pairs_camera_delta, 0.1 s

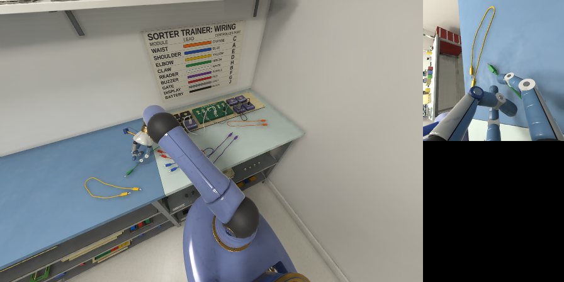R -386 92 709, -42 90 6, 34 10 94, 24, tips 0 28 102, 14 8 146, -13 8 146. Base. Camera 654, 0 -64 -77

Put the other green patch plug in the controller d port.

position x=-2 y=+6 z=-1 grip=-1 thumb thumb_x=+0 thumb_y=+0 thumb_z=+0 index index_x=-1 index_y=+0 index_z=+0 middle middle_x=+0 middle_y=+0 middle_z=+0
